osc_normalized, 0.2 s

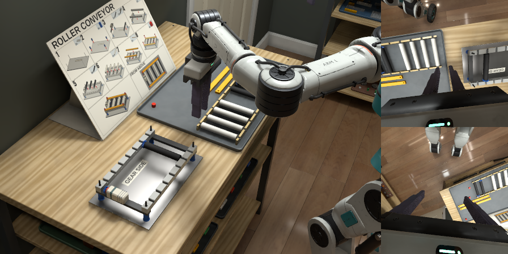R 439 33 1103, 0 0 -100, 0 100 0, 128. L 344 536 915, 0 1 -100, -53 85 1, 30. Base. Camera -530 1118 1732, 65 -41 -64, -51 -86 4

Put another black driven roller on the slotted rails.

[0.000, 0.000, 0.000, 0.000, 0.000, 0.000, -1.00, 0.129, -0.334, -0.018, 0.000, 0.000, 0.000, 0.54, 0.000, 0.000, 0.000]
